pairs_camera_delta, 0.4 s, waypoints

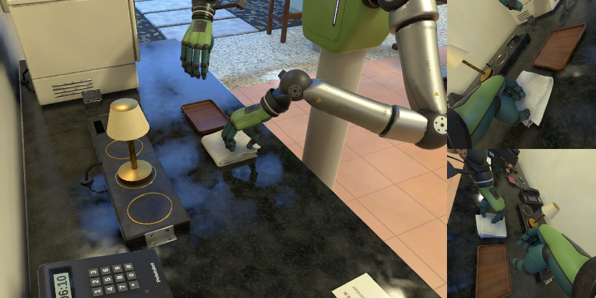R -55 -217 1043, -2 85 53, -17 52 -84, 30, tips 15 24 124, 21 69 125, 4 69 125, -12 70 122, -28 72 109. L 48 -15 995, -9 79 60, 99 13 -3, 28, tips 15 -26 124, 21 -68 125, 4 -68 125, -13 -69 121, -27 -71 109. Camera 600, 1 -81 -59

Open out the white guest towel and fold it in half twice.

R: position x=+0 y=+0 z=+0 grip=+1 thumb thumb_x=+0 thumb_y=+0 thumb_z=+0 index index_x=+0 index_y=+0 index_z=+0 middle middle_x=+0 middle_y=+0 middle_z=+0 ring ring_x=+0 ring_y=+0 ring_z=+0 little little_x=+0 little_y=+0 little_z=+0 | L: position x=-1 y=+1 z=+1 grip=-8 thumb thumb_x=+0 thumb_y=-4 thumb_z=+0 index index_x=+0 index_y=+4 index_z=+0 middle middle_x=+0 middle_y=+5 middle_z=+0 ring ring_x=+0 ring_y=+5 ring_z=+0 little little_x=+0 little_y=+5 little_z=+0
